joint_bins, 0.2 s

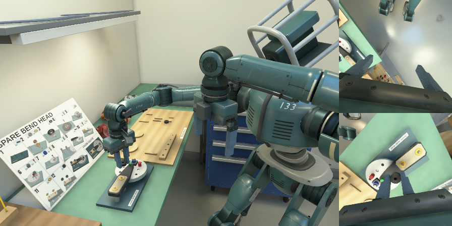R joints 84 40 -75 72 -98 99 -76, 566 -275 120, 0 1 -100, 96 29 1, 25. L joints 128 20 -97 88 -55 97 -112, 414 47 327, 0 0 -100, 0 100 0, 110. Torso joints 330. Base. Camera 779 442 662, -46 -78 -43, -85 53 -4

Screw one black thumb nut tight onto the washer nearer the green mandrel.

126 113 126 110 125 123 121 1 128 128 128 128 128 128 128 255 128 128 128 128
